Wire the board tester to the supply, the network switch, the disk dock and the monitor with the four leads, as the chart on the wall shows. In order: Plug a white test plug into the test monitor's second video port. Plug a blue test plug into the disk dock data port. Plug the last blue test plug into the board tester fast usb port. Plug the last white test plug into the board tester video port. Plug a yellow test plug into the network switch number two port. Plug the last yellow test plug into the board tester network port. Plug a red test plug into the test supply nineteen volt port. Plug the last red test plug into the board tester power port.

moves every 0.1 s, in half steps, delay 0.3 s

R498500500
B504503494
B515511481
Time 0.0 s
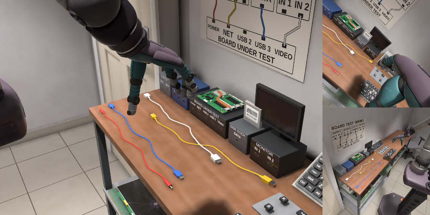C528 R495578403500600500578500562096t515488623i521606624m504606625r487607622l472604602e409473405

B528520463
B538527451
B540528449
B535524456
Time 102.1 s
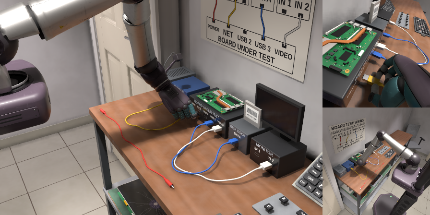C528 R516654515535592518550498413003t518534607i518559608m506545563r490542556l478542551e478536479

R509498504
R511498504
R509500504
R509498504
R509498504502502500500
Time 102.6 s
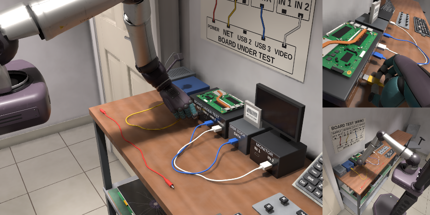C528 R517654516535592518549498413003t518534607i518559608m506545563r490542556l478542551e478537479

R511498506
R513498509502504500500
R516498509500506500500
R518496512500506500500
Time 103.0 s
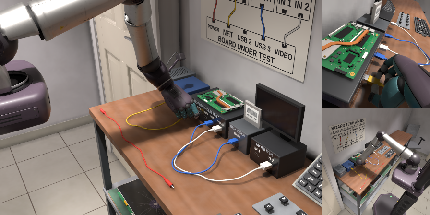C528 R519654516535592518549498413003t518534607i518559608m506545563r490542556l478542551e478537479

hold
R513496507
Rt504520488i505478484r500501500
hold
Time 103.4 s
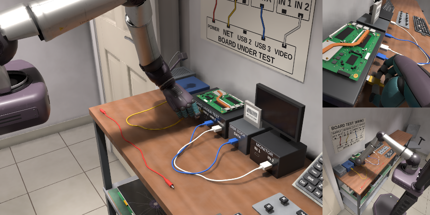C528 R520654517535592517546499411003t516534606i518559608m506545563r490542556l478542551e478538479

hold
R502498498
R499496496500496500500
R495496493500494500500
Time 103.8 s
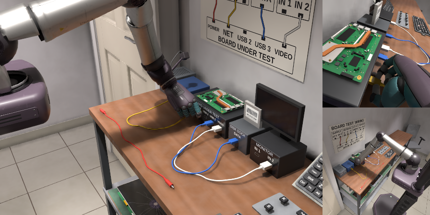C528 R521654518535592516545499411003t516534606i518559609m506545563r490543556l478542551e478539479

R493496493500494500500
R491498492
hold
hold
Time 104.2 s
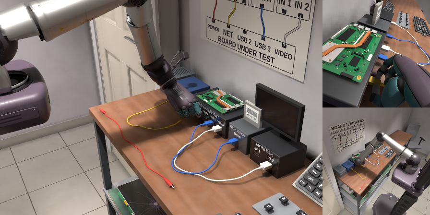C528 R521654518535592517547499412003t516534606i518559609m506545563r490543556l478542551e478538479

hold
hold
hold
R498498498t502518490i504482487
